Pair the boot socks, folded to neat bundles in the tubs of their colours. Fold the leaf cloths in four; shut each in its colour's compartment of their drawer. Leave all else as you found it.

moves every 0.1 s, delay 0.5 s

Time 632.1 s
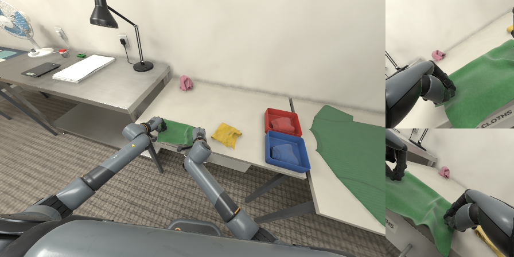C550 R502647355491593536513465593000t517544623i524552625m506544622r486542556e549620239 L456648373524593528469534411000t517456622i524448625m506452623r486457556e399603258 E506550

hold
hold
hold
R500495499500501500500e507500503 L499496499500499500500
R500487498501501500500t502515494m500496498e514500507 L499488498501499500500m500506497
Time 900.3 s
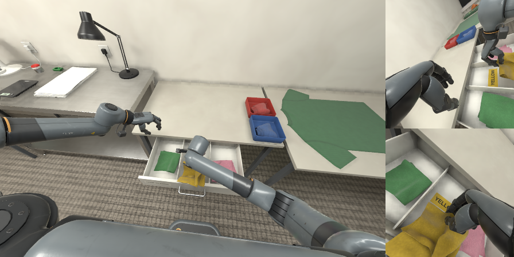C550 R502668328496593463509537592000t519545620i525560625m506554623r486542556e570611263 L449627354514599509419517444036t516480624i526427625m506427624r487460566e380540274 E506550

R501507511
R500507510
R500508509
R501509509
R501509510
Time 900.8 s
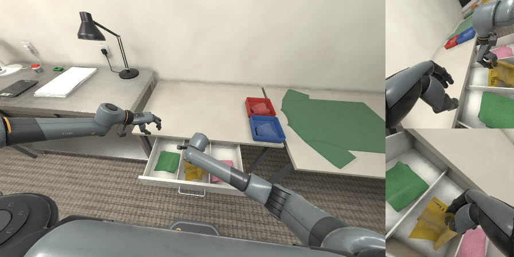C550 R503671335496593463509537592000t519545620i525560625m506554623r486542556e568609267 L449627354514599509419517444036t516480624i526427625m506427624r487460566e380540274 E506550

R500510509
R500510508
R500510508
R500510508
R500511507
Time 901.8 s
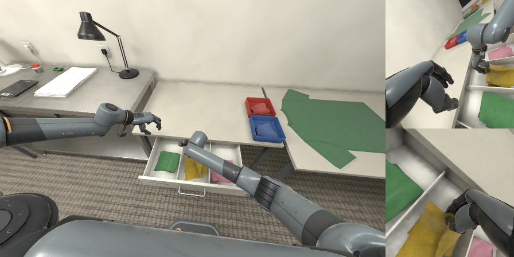C550 R503681345496593463509537592000t519545620i525560625m506554623r486542556e561606273 L449627354514599509419517444036t516480624i526427625m506427624r487460566e380540274 E506550

R501509504
R500507503
R501505502
R500503501
hold
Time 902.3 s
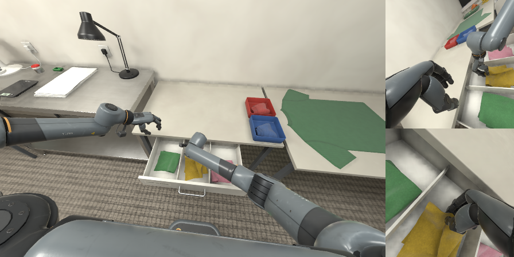C550 R503687348496593463509537592000t519545620i525559625m506554623r486542556e556605275 L449627354514599509419517444036t516480624i526427625m506427624r487460566e380540274 E506550

hold
hold
hold
R500493499501500500500 L500500500499500499500
R500485498502500499500 L500500501497499498500
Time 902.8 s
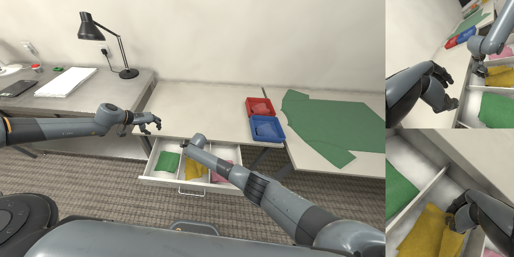C550 R503691350496593464509537593000t519545620i525559625m506554623r486542556e553604276 L449627354514599509419517444036t516480624i526427625m506427624r487460566e380540274 E506550

R500478497504500499500 L500499501496499497500
R500473497504500499500 L500498502495499497500
R500471496504500500500e520502497 L500498503495498497500
R500470497505500500500 L501498503495498496500
R501472496505500499500 L500499503493497494500
R501471495504500499500 L501498504491496492500
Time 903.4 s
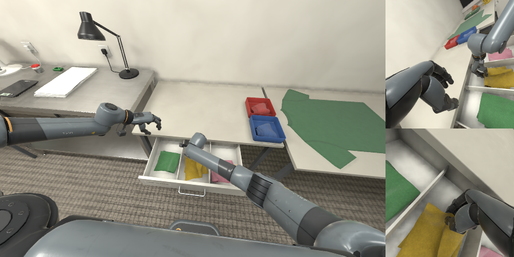C550 R503687349497594466510534593000t519545620i525559625m506554623r486542556e555605275 L449627354516598506419517443036t516480624i526427625m506427624r487460566e380540275 E506550

R501471494504500499500 L502498505490495491500
R501471494505500499500 L503497505489494491500
R501472494505500500500 L505497504489494491500
R502471495505500500500 L506496504490495491500
R502471496505499499500e510497500 L506497504490495491500
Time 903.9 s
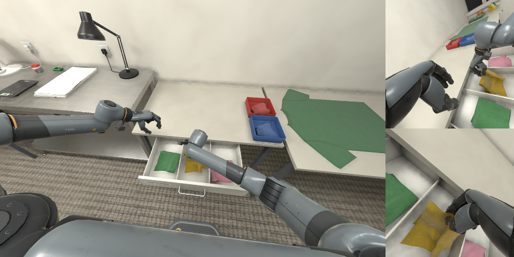C550 R503671347498597475510525596000t519545620i525559625m506554623r486542556e565606272 L449626356525597496423517438036t516480624i526427625m506427624r487460566e381541277 E506550

R502471496504500499500e509496501 L506497504490494491500
R502471497504500499500e507497501 L505498504490494490500
R502471499504500499500e506497502 L506498503490495489500
R503472500504500499500 L506498503491494489500
R504473502504500500500 L506498503492494489500
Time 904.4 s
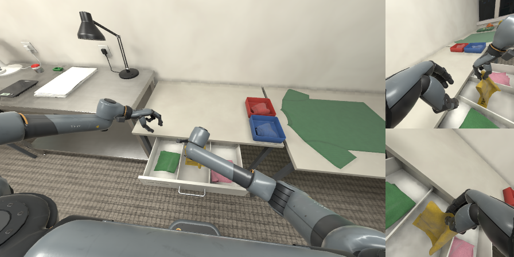C550 R504655345498599485510515598000t519545620i525559625m506554623r486542556e571607269 L452624358542589481433516428036t516480624i526427625m506427624r487460566e383543280 E506550

R504473504504500500500 L506498502492495489500
R504472505504500499500 L507499501492495489500
R504472506504500499500 L508499501492494488500
R505472507504500499500 L508499501492494488500
R506472508504500500500e505491509 L508499501493494488500
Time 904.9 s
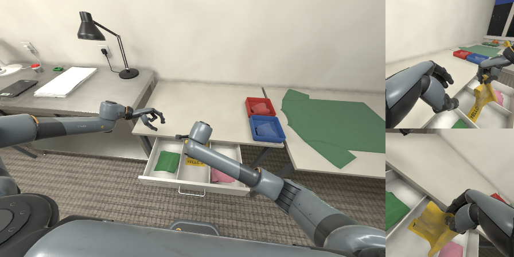C550 R506640344500600493510507599000t519545620i525559625m506554623r486542556e575605269 L456622359560574471444514418036t516480624i526427625m506427624r487460566e385547283 E506550

R506472508504500500500 L509499501493494488500
R506472508504500499500 L509500501492495488500
R506472508504500499500 L509499501492495488500
R506472507504500499500 L509500500492494489500
R506471507504500500500 L509501500492494489500
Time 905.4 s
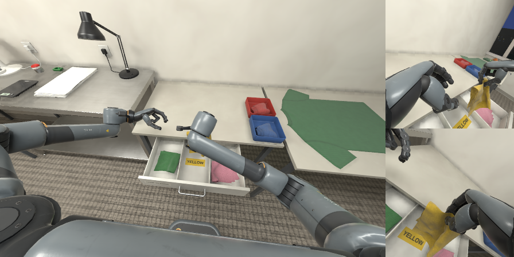C550 R508625348501600501510499599000t519545620i525559625m506554623r486542556e577603272 L460621360578554468455512411036t516480624i526427625m506427624r487460566e386553284 E506550

R506472506504500501500 L509502500493495487500
R507472506503500501500 L509502500495496486500
R507473505502500501500 L510503500495496486500
R507473505502500502500e504490507 L510503500495496486500
R506472506502499502500 L510503499496496485500
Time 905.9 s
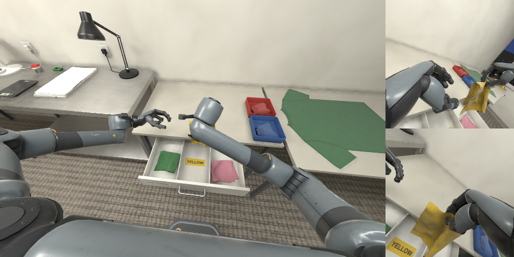C550 R511610352502600508510491599000t519545620i525559625m506554623r486542556e578598276 L466620360590532471467507406036t516480624i526427625m506427624r487460566e386559283 E506550

R506472506502499502500 L511503500496495485500
R507473506502500502500 L511504500495495486500
R507473506502500502500 L511503499495496486500
R506476505502500502500 L510503499496496487500
R505478504502500502500 L509503499497497488500
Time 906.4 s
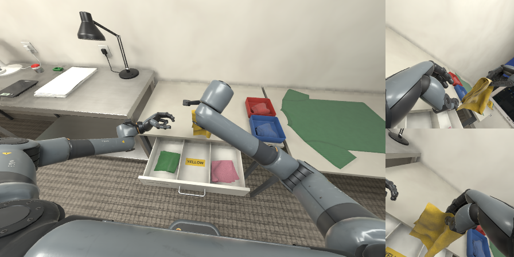C550 R515595355499599514510487599000t519545620i525559625m506554623r486542556e580594280 L471621361597504476475504403036t516480624i526427625m506427624r487460566e389569284 E506550

R505483503 L507503499497497491500
R504488502501500501500 L506502500498498494500
R502494501 L503501500499499497500
hold
hold
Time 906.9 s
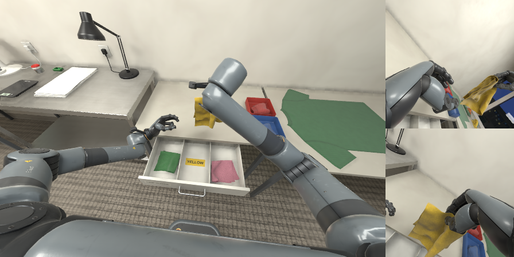C550 R518581359495598517510484598000t519545620i525559625m506554623r486542556e580590284 L476621361596477484484502401036t516480624i526427625m506427624r487460566e394579283 E506550

hold
hold
L500500499
hold
hold
hold
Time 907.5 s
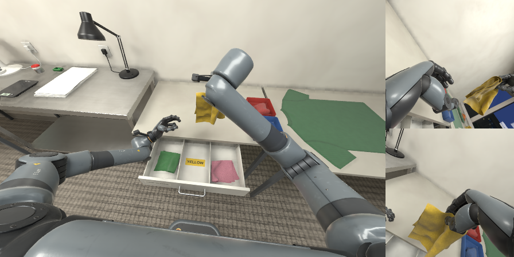C550 R519577359494598518510483598000t519545620i525559625m506554623r486542556e580588285 L478622361594470487486500401036t516480624i526427625m506427624r487460566e397584283 E506550

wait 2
L505501504499503498500t500499500
L510501507497506497500
L515501508495508497500t501495500i500502500m500502500
L518501509495510496500t500498500
L520501506495511495500t500495499i500503499m500502499
L519500503494511495500t500499500i500501500m500502500
L519499500494510496500t500497500i500501500
L518497497495510496500t500501501
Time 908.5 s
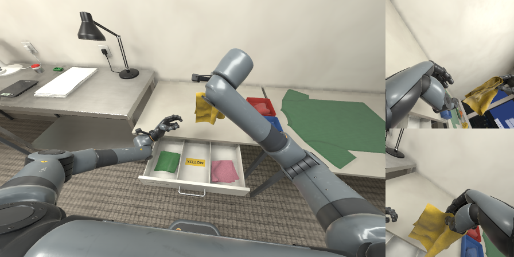C550 R519577359494598518510483598000t519545620i525559625m506554623r486542556e580588285 L481622363592466482480498402036t517479624i526427625m506427624r487460566e400585285 E506550

L516494495495508496500t500498500i500501500m500501500
L514492494495507497500t500501500i500499500m500499500
L512492494496506498500i500501500m500501500
L508493495498504499500
L504496497499502499500i500501500m500501500
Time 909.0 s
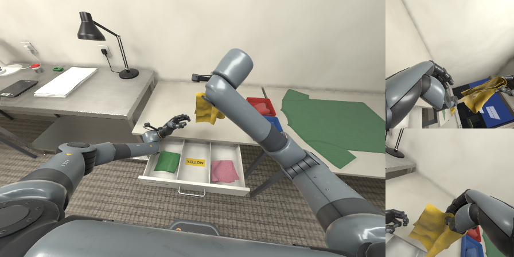C550 R519577359494598518510483598000t519545620i525559625m506554623r486542556e580588285 L491622364584456469461491408028t517474623i526430624m506430624r487460566e411587293 E506550

hold
hold
hold
L505497497
L510494495e496495501
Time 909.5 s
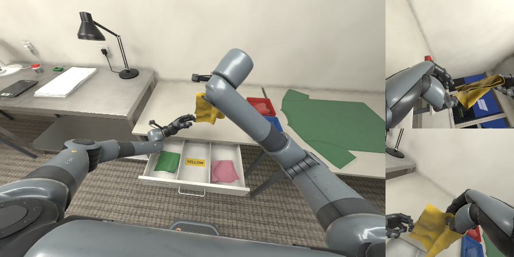C550 R519577359494598518510483598000t519545620i525559625m506554623r486542556e580588285 L497618361578450463451487414028t517475624i526431624m506431624r487460566e414586295 E506550

L512493494500500501500i500501500e495494502
L511493494i500499500
R500499500 L511493494t500495499i500501500m500502500
L511494495t500499500m500501500
L507496497t500496500i500502500m500502500
Lt500502500i500501500m500499500
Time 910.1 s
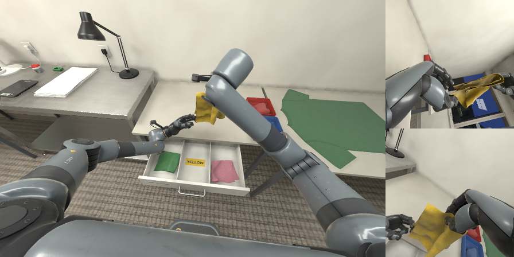C550 R519577359494598518510483598000t519545620i525559625m506554623r486542556e580588285 L499617360578450463450487414028t517475624i526431624m506431624r487460566e414586295 E506550

Lm500499500
Lt500502500i500499500m500499500
hold
hold
L500498500m500501500
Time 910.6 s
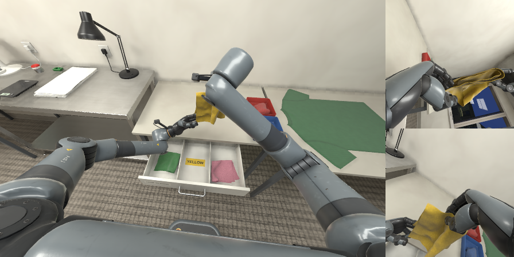C550 R519576360494598518510483598000t519545620i525559625m506554623r486542556e580588286 L505613357578450463450486414024t517473623i525432624m506432624r487460566e412584296 E506550

L500496500t500495500i500504500m500505500
L500496501
Li500504500m500505500
Lt500501500i500499500m500501500
Lt500496499i500502499m500502499
L500500499t500499500i500502500m500501500
Lt500498500i500501500m500501500
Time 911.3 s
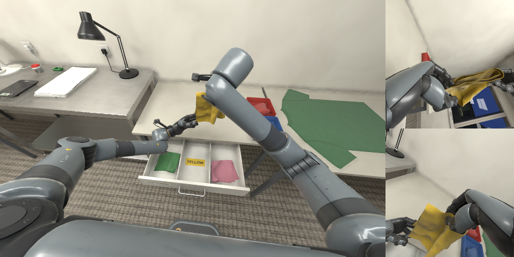C550 R519576360494598518510483598000t519545620i525559625m506554623r486542556e580588285 L505613357578450463450486414024t517474623i525432624m506433624r487460566e412584296 E506550

Lt501492498i500503499m500504499r500500498
Lt500500501i500501500m500500501r500500501
Lt500498500i500501500m500501500r500499500
Lt501493498i500504500m500504499r500499498
Lt500498500i500502500m500502500r500500501
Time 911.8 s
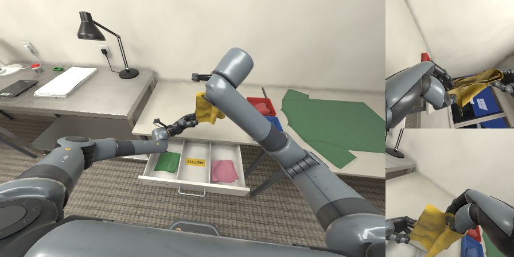C550 R519576360494598518510483598000t519545620i525559625m506554623r486542556e580588285 L505612357578450463450486414015t517468623i525437624m506438624r487460566e411583296 E506550

Li500503501r500501501
Lt500499500i500501500m500501500r500500501
Lt501489497i500505499m500506498r500500497
Lt501485495i499507497m500508497
Lr500500497
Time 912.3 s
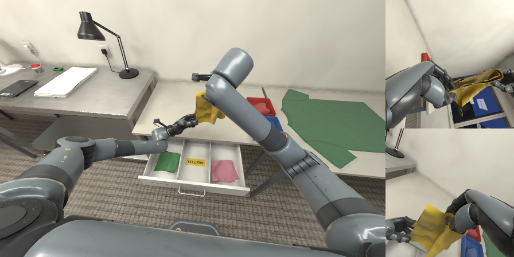C550 R519576360494598518510483598000t519545620i525559625m506554623r486542556e580588285 L505612357578450463450486414008t517464623i525439624m506441624r487459566e411583296 E506550

Lt501489496i500506498m500506498r500500497
Lr500500497
Lt501489496r500500497
Lt501488495i499507497m500506497r500500497
hold
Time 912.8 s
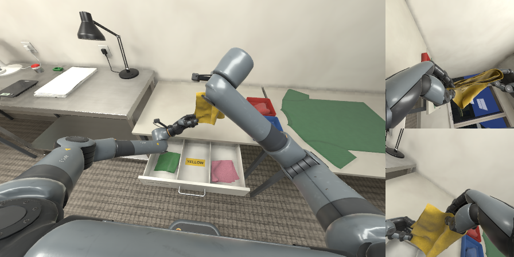C550 R519576360494598518510483598000t519545620i525559625m506554623r486542556e580588285 L505612357578450463450486414000t518458621i524443624m506445623r487460564e411583296 E506550

Lr500499498
Lr500499498
hold
Li499507498r500499499
hold
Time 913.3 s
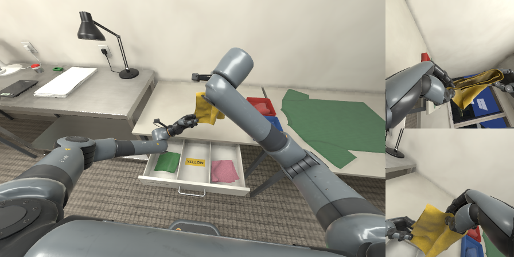C550 R519576360494598518510483598000t519545620i525559625m506554623r486542556e580588285 L505612357578450463450486414000t518457622i524443624m506446623r487460560e411583296 E506550

Lr500499499
hold
hold
hold
R502501499500500502500 L498496500503499503500
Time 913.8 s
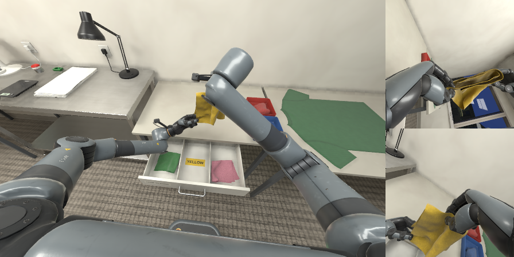C550 R519576360494598518510483598000t519545620i525559625m506554623r486542556e580588285 L505612357578450463450486414000t518457621i524443624m506446623r487458557e411583296 E506550

R505502499501500504500 L496493501505499506500
R507502498501501505500 L494489502508499509500
R508502497501502506500 L494487502509500511500
R509504498501502507500 L493486503510500512500
R509505498502502507500 L493486502510499512500
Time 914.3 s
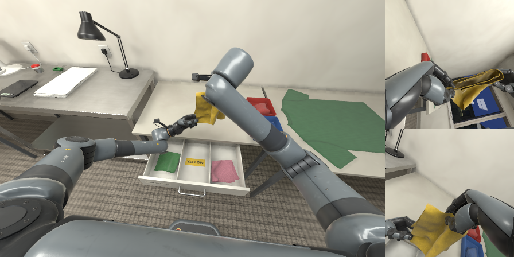C550 R519576359493598518510483598000t519545620i525559625m506554623r486542556e580588285 L505612357579451463451486414000t518457621i524443624m506446623r486457556e411583296 E506550

R508504498502501507500 L494486502511499512500
R507504498501501507500 L495486502511500512500
R506505498501502508500e506508488 L495486502510500512500
R505505499501502508500e505508487 L495486502510499512500
R504505499501502507500 L496486502510499512500
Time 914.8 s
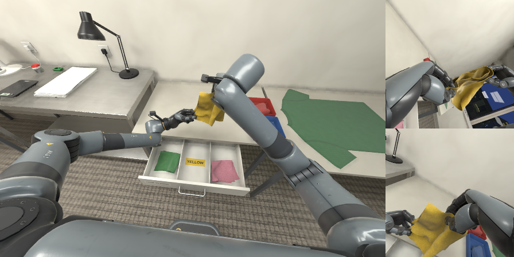C550 R523578359483596520515482597000t519545620i525559625m506554623r486542556e582592281 L502607358586473458454491412000t518457621i524443624m506446623r486457556e404575296 E506550

R503505499501502507500 L497486501510499511500
R502506499502502508500 L498487501511498511500
R502507499502502509500 L498487501511497511500
R503507499501502509500 L498486501510496511500
R503507500501502509500 L498487500510496511500
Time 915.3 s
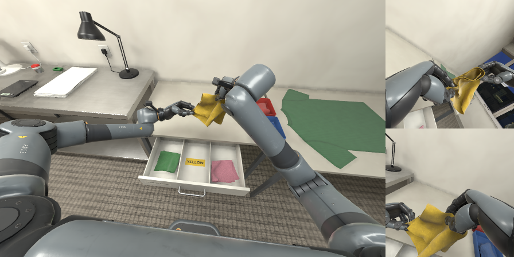C550 R526581358470593523520482596000t519545620i525559625m506554623r486542556e585598274 L499600359590501456456499410000t518457621i524443624m506446623r486457556e397564295 E506550

R502507500501502509500 L499487500510496512500
R502508499501502509500 L499487501510496511500
R502508499501502509500 L499487501511496511500
R502508499501503509500 L499488500511496511500
R502507499502503509500 L500487500510496511500
